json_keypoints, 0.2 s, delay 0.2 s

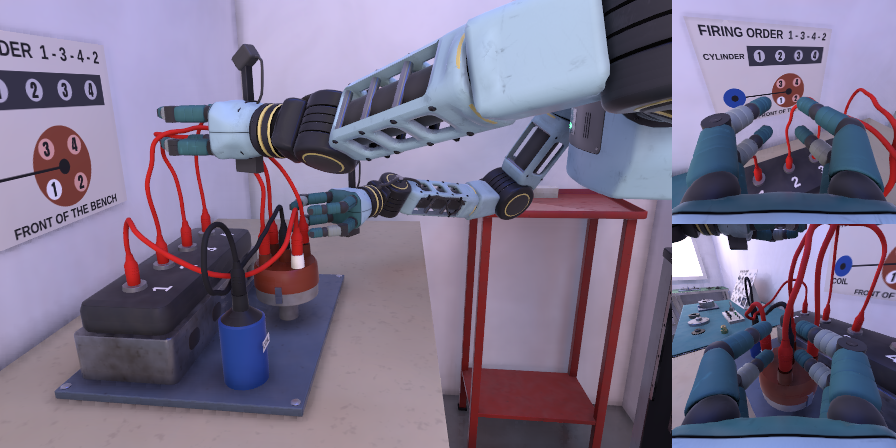R 530 112 170, 47 88 0, 88 -47 0, 24, tips 18 -20 131, 19 20 131, -19 20 131, -19 -20 131. L 637 265 327, 97 -26 1, -26 -97 -1, 25, tips 19 21 131, 19 -21 131, -19 -21 131, -19 21 131. Base. Camera 291 786 366, 26 -92 -28, -96 -26 -2
{"right": {"points": [473.7, 6.0, 170.0, 510.8, 122.2, 170.0, 549.5, 101.5, 169.9], "thumb": [18.3, -20.0, 131.0], "index": [18.6, 20.1, 130.9], "middle": [-18.6, 19.6, 131.0], "ring": [-18.6, -19.8, 131.1]}, "left": {"points": [520.7, 295.8, 325.8, 630.6, 242.7, 327.1, 642.4, 286.5, 327.4], "thumb": [18.6, 20.8, 130.8], "index": [18.6, -20.8, 131.1], "middle": [-18.6, -21.0, 131.0], "ring": [-18.6, 20.7, 131.0]}, "base": [0.0, 0.0, 0.000]}

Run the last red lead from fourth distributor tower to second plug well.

{"right": {"points": [473.5, 6.1, 170.0, 517.3, 118.8, 170.0, 542.7, 105.2, 169.9], "thumb": [18.3, -11.4, 131.1], "index": [18.6, 12.0, 130.9], "middle": [-18.6, 18.1, 131.2], "ring": [-18.6, -11.7, 131.2]}, "left": {"points": [520.9, 295.7, 325.7, 630.8, 242.4, 327.0, 642.7, 286.6, 327.3], "thumb": [18.6, 21.1, 130.9], "index": [18.6, -20.7, 131.1], "middle": [-18.6, -21.4, 131.0], "ring": [-18.6, 21.2, 131.0]}, "base": [0.1, 0.0, 0.000]}
